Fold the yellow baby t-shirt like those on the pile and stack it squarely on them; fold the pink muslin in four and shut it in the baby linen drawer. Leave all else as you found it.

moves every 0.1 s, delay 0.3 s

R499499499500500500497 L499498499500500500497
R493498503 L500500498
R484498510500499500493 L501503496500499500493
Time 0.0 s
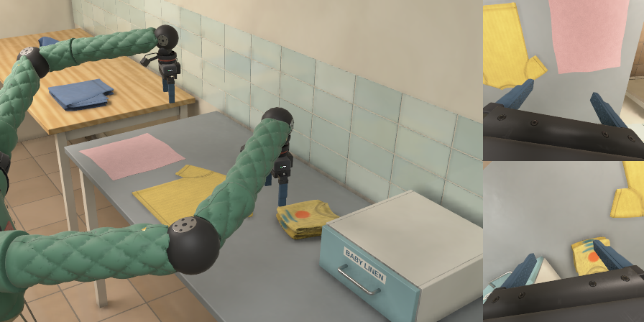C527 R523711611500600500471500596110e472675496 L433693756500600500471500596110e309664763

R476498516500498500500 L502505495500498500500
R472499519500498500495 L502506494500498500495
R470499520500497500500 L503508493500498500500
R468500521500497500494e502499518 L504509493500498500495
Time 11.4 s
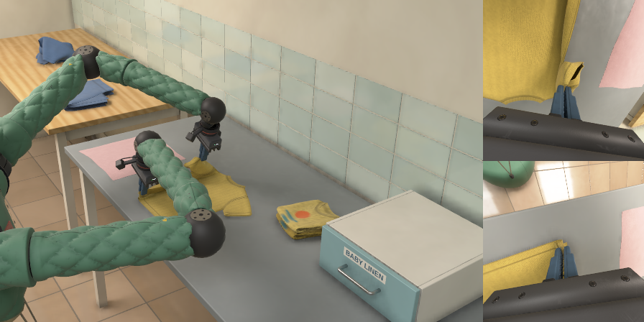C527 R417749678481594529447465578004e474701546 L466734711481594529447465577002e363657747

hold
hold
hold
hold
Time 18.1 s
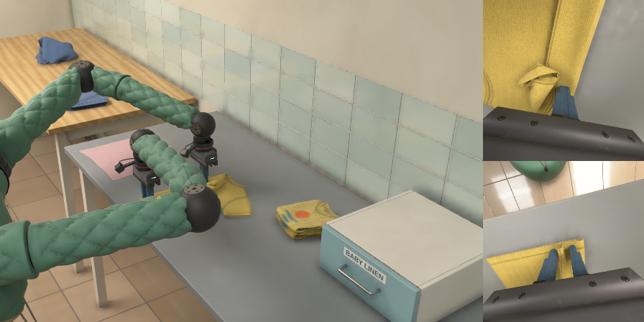C527 R423754671500600500444500583024e471688555 L467754705501600500444501583000e354673756

R503499494 L504498491
R504499492 L506499489
R504500491 L507499487
R504499491 L508499486501500501500
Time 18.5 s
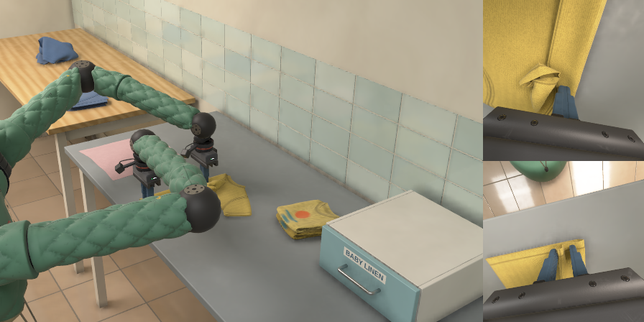C527 R423754670500600500444500583024e471688554 L468754704501600500444501583000e355673756

R505499491 L508498486
R506499489 L509498484
R506499489 L509499483e520500490
R506498488 L510499482e521499489
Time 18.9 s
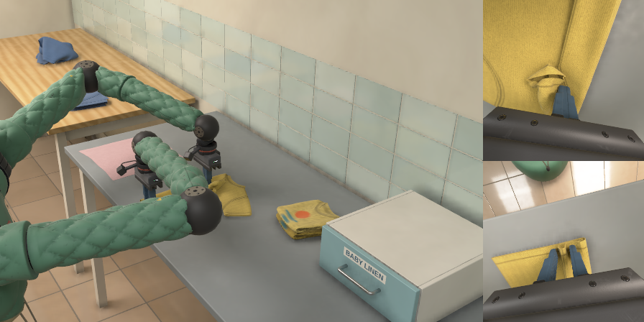C527 R425754667500600500444500583024e472688551 L471754699500600500444500583000e360672754

R507498488 L511498481e521500489
R507498488 L511499480e521501489
R506499489 L511499480
R506498489 L511499480
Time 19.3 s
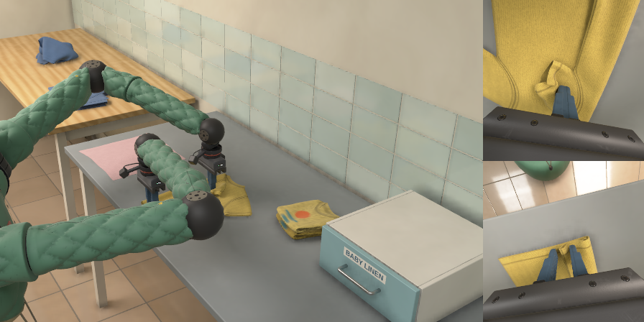C527 R428755663500600500443500582024e473688546 L475754693500600500444499583000e366671750

R506497490 L511498481
R505495491 L510498483
R504492492 L508497486500500500510
R503490493 L507496488500500500506
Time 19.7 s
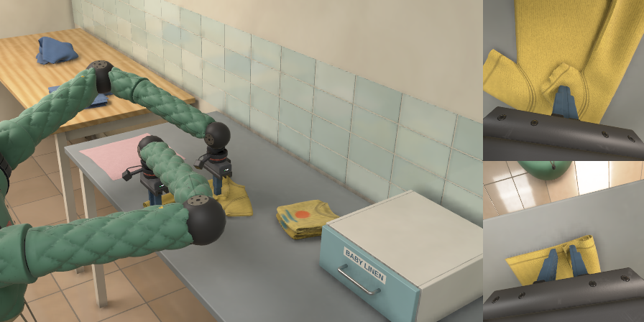C527 R431754658500600500444500583024e474688541 L480754685500600500444499583000e373670746

R503489493 L506494489500500500508
R503488493 L505490491e511498492
R503487494 L505486492500500499504e509495492
R502487495 L504482493
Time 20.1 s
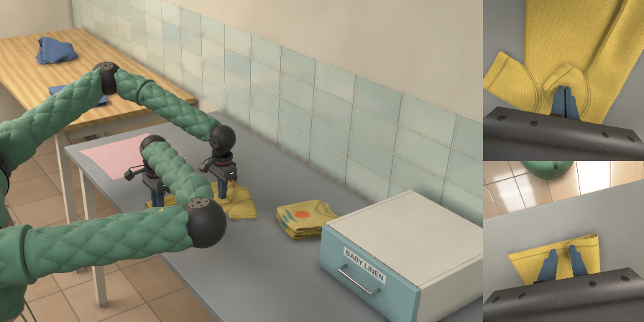C527 R433752655500600500443500582024e475687537 L484754679499600500444499583010e379670743

R501488496 L503483495500500500500
R501489497 L503484496
R501492497 L502487496
hold
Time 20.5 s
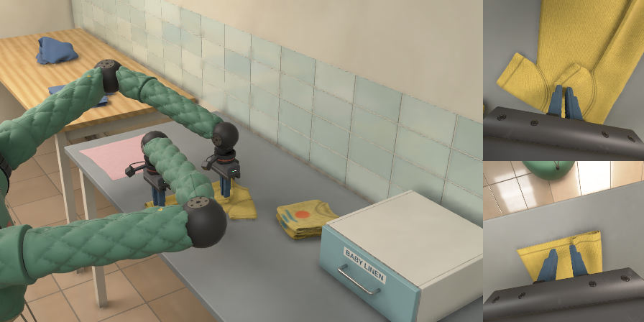C527 R434747653500600500444500583024e475685534 L487749676500600500444500583008e381667740

R500497498 L499496498500500500505
R499498499
Re500501502
hold
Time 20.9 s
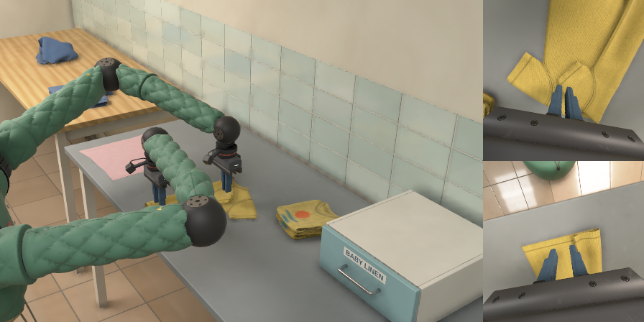C527 R435744652500600500444500583024e475683533 L488744674500600500444500583008e381665739

hold
hold
hold
R498500501 L498500499500505500500
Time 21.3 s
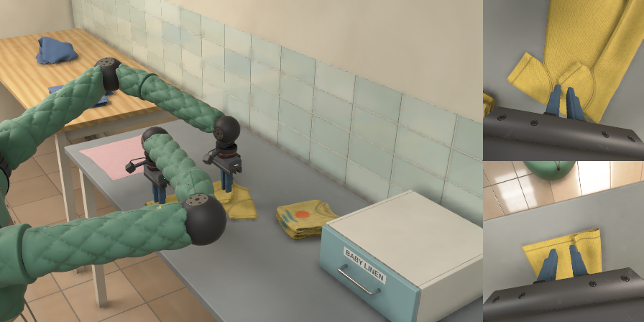C527 R435744652500600500444500583024e475682533 L488744674500600500444500583013e381665739

R497501503 L496501499500510500504
R495502505 L494502499500513500500
R495503506 L493503498500515500509
R494503507 L492503497500517500500e502507501
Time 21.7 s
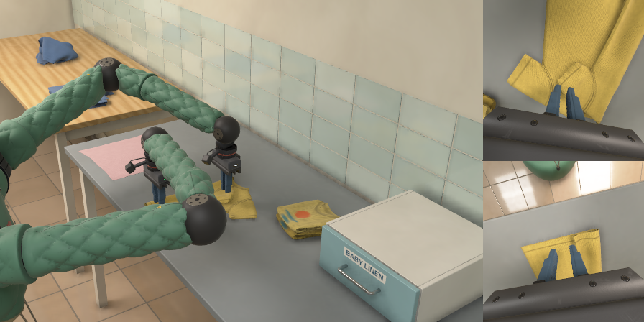C527 R435745653500600500444500583024e475682534 L487745674500600500448500585013e381665740

R494503507 L492503497500518500504e501506501
R494503507 L492503498500518499500e501506501
R495503506 L493503498501517500500e503510501
R495502506 L494502498501515500500e503509501
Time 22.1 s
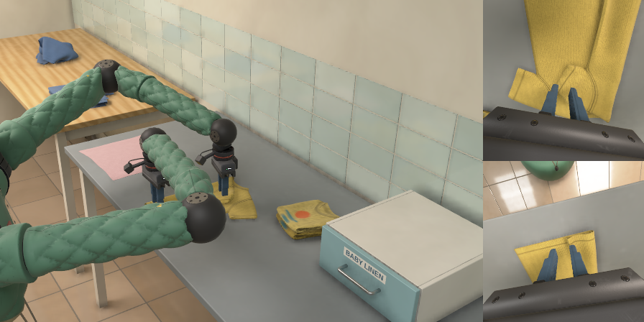C527 R433746656500600500444500583024e474683537 L484746674500600500469500595026e380667741

R496502504 L495502497500512500500e503507500
R497500502 L496500498500507500500
R499499500 L498498499500502500503
L499498499
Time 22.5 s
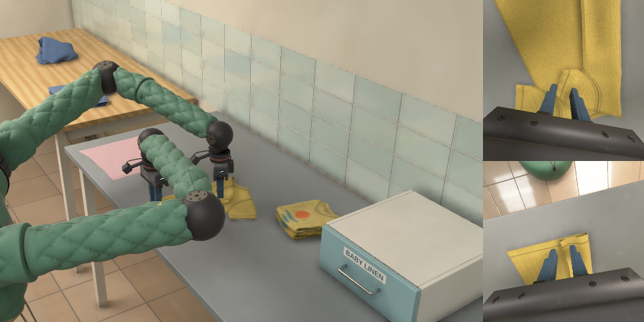C527 R431748659500600500444500583024e474684541 L482748674500600500492500600026e379669742

hold
hold
hold
R499502499 L499501499
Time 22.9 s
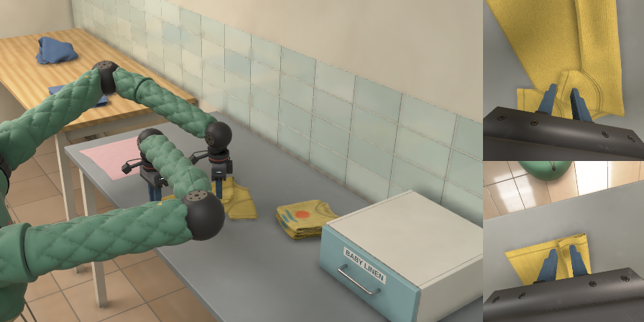C527 R431749659500600500444500583024e474685542 L481749673500600500496500600029e378669743

R499505499500501500500 L499505499
R500508499 L500508499
R500508499 L500509499
R499508498 L499508498
R499507498 L499506498
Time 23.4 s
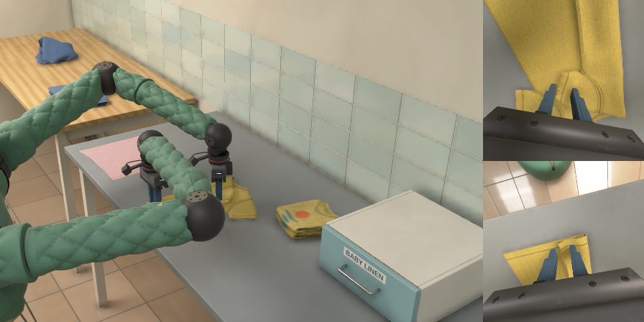C527 R430750660500600500444500583024e474686542 L481750674500600500496500600029e378670743

L499503499
hold
hold
hold
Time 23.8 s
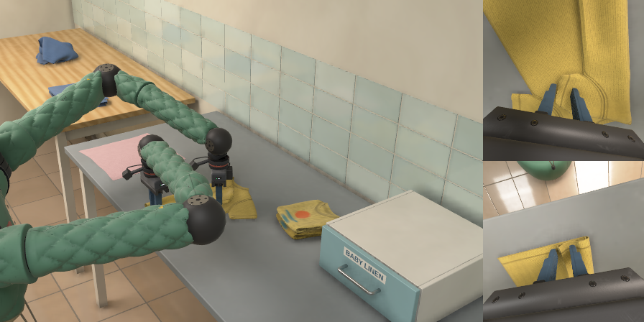C527 R431754659500600500444500583024e474688542 L481754673500600500496500600029e379672743

R499499499
R499500499
L499499499
R499500499 L499500499
R500500499
R500501499 L500500499
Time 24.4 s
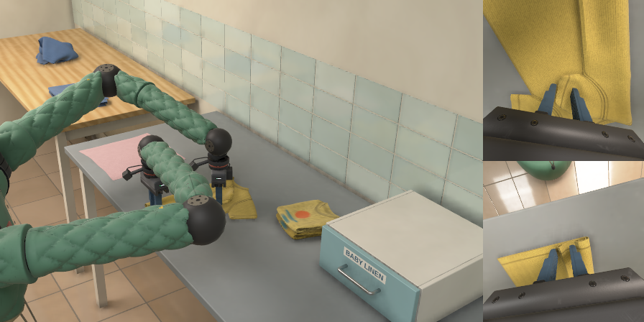C527 R431754659500600500444500583024e474688542 L481754673500600500496500600029e379672743

L500500499
R499500499 L499501498
hold
R499500499 L499500499
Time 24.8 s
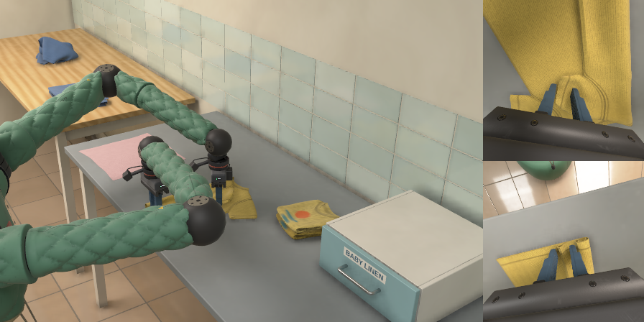C527 R431755659500600500444500583024e474689542 L481755673500600500496500600029e379672743

R499500500500500500496 L500500500500501500495
hold
R498500501500500500492 L499499501500500500490
L499500502
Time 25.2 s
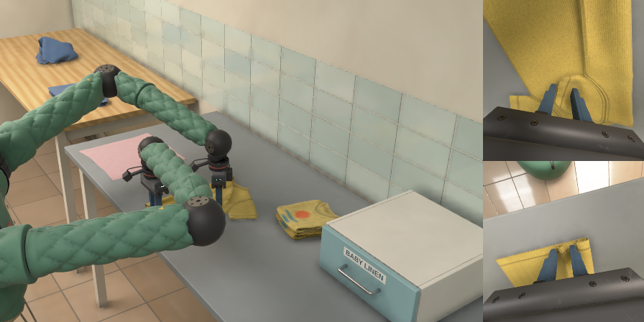C527 R431755659500600500444500583024e474689542 L481755673500600500496500600029e379672743

R498499501500500500496 L499500502500500500495
L499500502
R499500501500500500497 L499500502500500500496
R499500501
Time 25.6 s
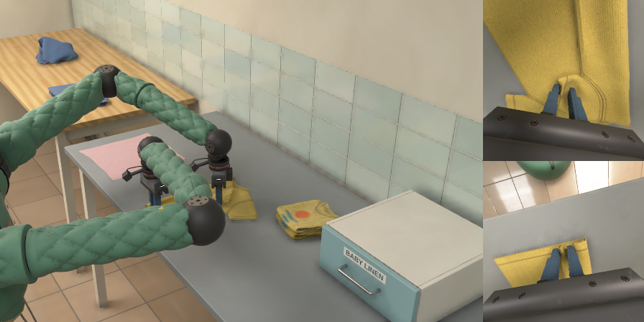C527 R430755660500600500444500583012e474689543 L481756674500600500496500600013e379673743

R498500501500500499497 L499499501500500500497
L499500502
R498500501500500500500 L499500502
R498500501 L500500502
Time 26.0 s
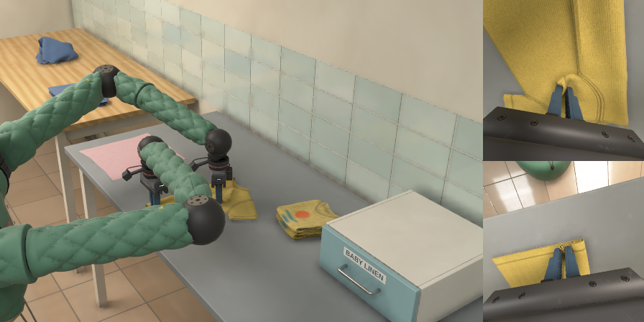C527 R430755661500600500444500583003e474689543 L481755675500600500497500600004e378673744

hold
R498500500
L499500500
hold
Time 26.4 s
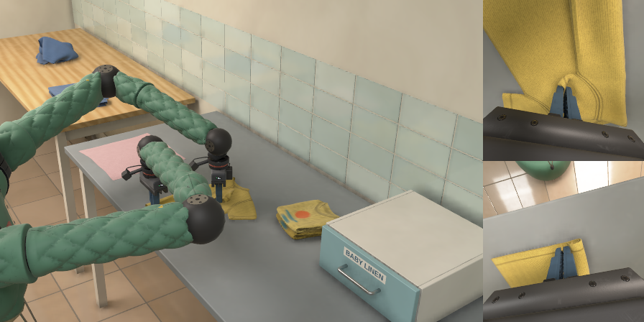C527 R429755661500600500444500583003e474689544 L481755676500600500497500600004e378673744

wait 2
R498497499 L498494501
R498494500 L497489502
R497492501 L496485504
R496491502 L495483504
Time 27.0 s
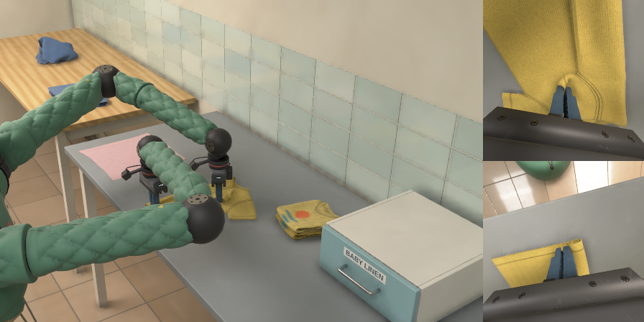C527 R429755662500600500444500583003e474689544 L481755676500600500497500600004e378673744

R496490503 L494481506500499501500
R496491503 L493481508e495495502
R496491503 L493481510
R495491504 L491481511
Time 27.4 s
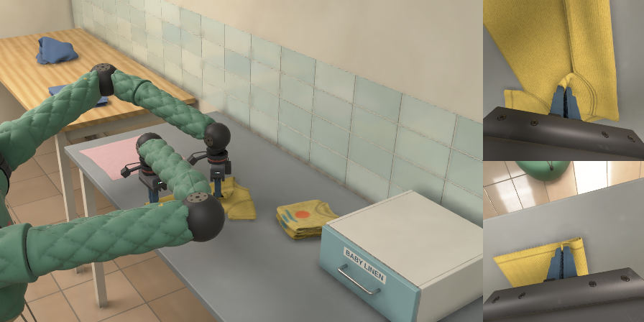C527 R429753662500600500444500583003e473688545 L480751678500600500496500600004e375672746

R494492506 L490482512
R494492508 L488482515
R494493508501499500500 L487483517
R493494508 L486485519
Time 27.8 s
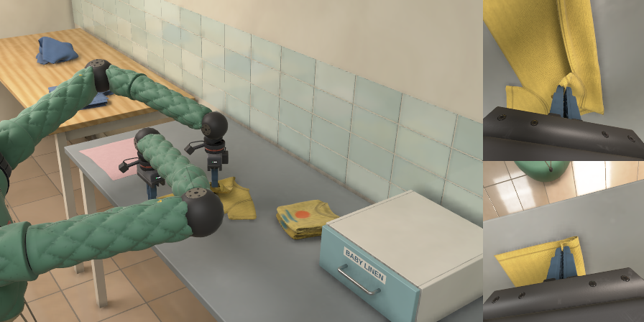C527 R427750664500600500444500583003e473686547 L477743682499600500496500600004e370669748

R493496509 L486488520e484501508
R492496510 L485491520e485501507
R492497510 L484492521
R492497509 L484494521
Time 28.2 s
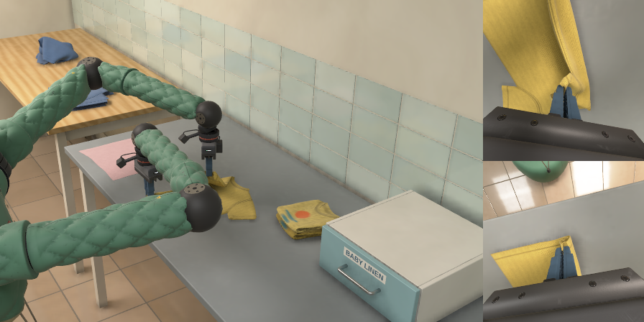C527 R424747668500600500444500583003e471685551 L472737690500600500496500600004e362668752

R493498508 L486496519
R494498507 L487498517
R494499507 L488500515
R494500506 L489502514e490505505
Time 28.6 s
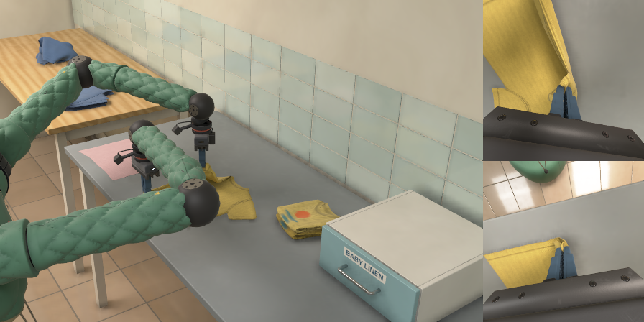C527 R421747673500600500444500583003e470685556 L465734699500600500496500600004e353669756

R495502506 L491504512
R496502505 L492505510
R496502504 L493505508
R496501503 L494504506
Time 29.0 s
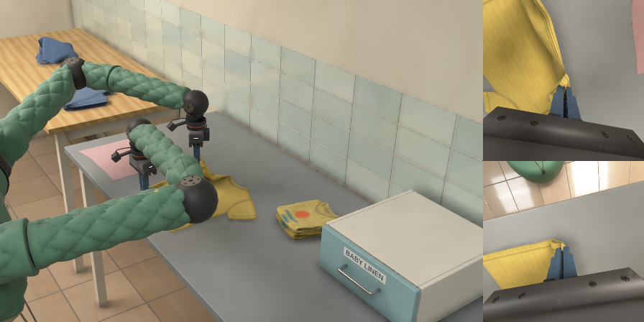C527 R419747676500600500444500583003e469685560 L461735706500600500496500600004e346671759

L496502504
R499499500
L499498499
hold
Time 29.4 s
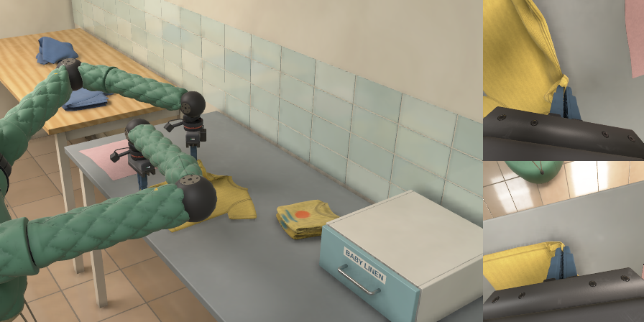C527 R418748678500600500444500583003e468686563 L458737711499600500496500600004e342673760

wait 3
R500499497 L502497495
R502499495e500499499 L504495491
R503498493e500499499 L506495488
R503497493500501499500e501502498 L507495488
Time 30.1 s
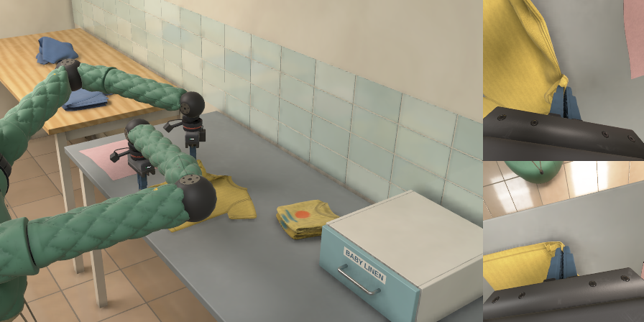C527 R417748679500600500444499583003e468686563 L457738711499600500496500600004e342673760

R503498493 L508496486500501499500
R504499493499500500500 L508497485
R504499493 L509498484e518497493
R503499493500500500500 L510499483
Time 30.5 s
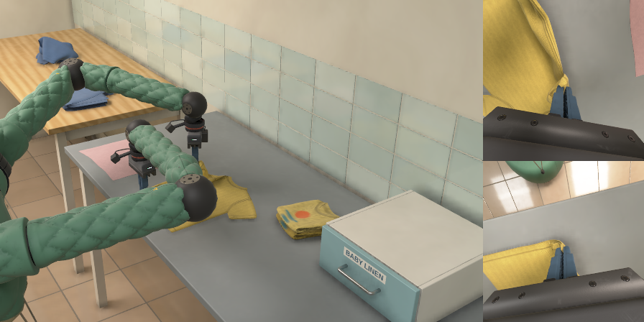C527 R419748677500600500444500583003e469685561 L460736707499600500496500600004e345672759

R503500493 L510501482
R503500493 L510504482
R503501493 L510506483
R503502493 L510507483
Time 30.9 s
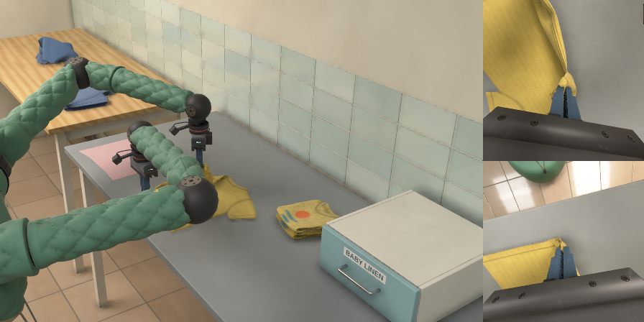C527 R421748674500600500444500583003e469685558 L464736701500600500497500600004e351670757

R504502493 L510509484e521502491
R504502493 L510512484
R503503493 L509513486
R502504494 L508514487
